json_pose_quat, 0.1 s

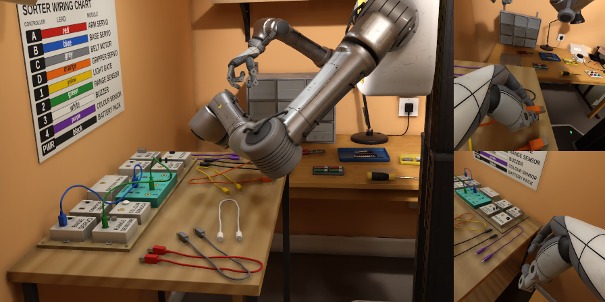R 498 -345 201, -12 32 -94, 94 34 0, 10, tips 17 32 122, 18 70 123, 6 47 80, -11 44 71. L 393 2 57, -69 -13 -71, -18 98 0, 0, tips 17 -39 134, 17 -62 135, 7 -49 68, -11 -46 60. Base. Camera 206 1549 545, 18 -94 -28, -98 -18 -4
{"right": {"position": [0.498, -0.345, 0.201], "rotation": [0.144, -0.564, -0.807, -0.098], "gripper": 0.010, "thumb": [0.017, 0.032, 0.122], "index": [0.018, 0.070, 0.123], "middle": [0.006, 0.047, 0.080], "ring": [-0.011, 0.044, 0.071]}, "left": {"position": [0.393, 0.002, 0.057], "rotation": [0.377, 0.085, -0.922, 0.034], "gripper": 0.000, "thumb": [0.017, -0.039, 0.134], "index": [0.017, -0.062, 0.135], "middle": [0.007, -0.049, 0.068], "ring": [-0.011, -0.046, 0.060]}, "base": [0.000, 0.000, 0.000]}

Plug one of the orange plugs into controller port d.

{"right": {"index": [0.018, 0.069, 0.123], "middle": [0.006, 0.047, 0.079]}, "left": {"position": [0.402, 0.006, 0.082], "rotation": [0.325, 0.132, -0.935, 0.043], "thumb": [0.019, -0.058, 0.127], "index": [0.020, -0.044, 0.127], "middle": [0.007, -0.048, 0.068], "ring": [-0.012, -0.046, 0.060]}}
